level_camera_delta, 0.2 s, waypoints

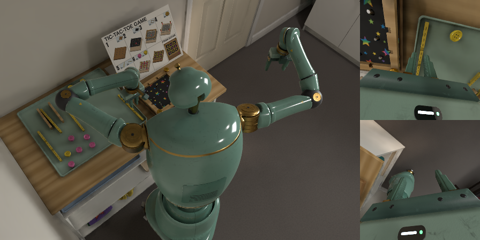R 538 1183 1056, 0 100 0, 100 0 6, 75. L -160 1316 906, 0 100 0, -78 0 -62, 19. Base. Camera 1386, 5 85 53, 100 -5 0

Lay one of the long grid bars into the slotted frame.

R500500500500500500500 L490508504500499500503 B500500500
